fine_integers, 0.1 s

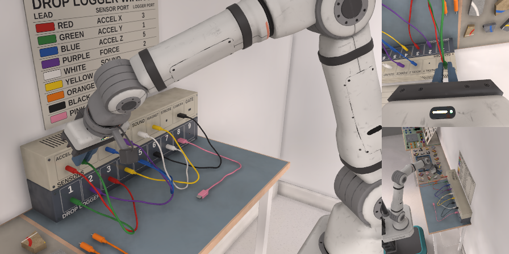R 543 350 1000, 62 -5 -78, 8 100 0, 11. Camera -14 752 1340, 54 -75 -39, -81 -58 0
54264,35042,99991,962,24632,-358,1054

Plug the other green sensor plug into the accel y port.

54240,32220,100123,579,24639,-218,0
